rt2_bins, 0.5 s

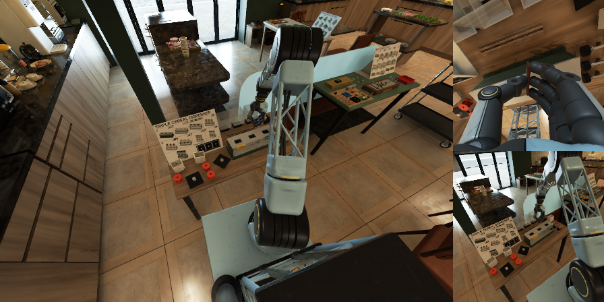R 739 -262 183, -2 5 -100, -29 -96 -4, 0, tips 0 -12 175, 30 10 178, 0 10 178, -30 9 178. Base. Camera 11 181 938, 57 -18 -80, -30 -96 0

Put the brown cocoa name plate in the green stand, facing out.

0 110 134 128 121 133 200 255 128 128 128 128 128 128 128 128 128 128 128 128 128 128 128
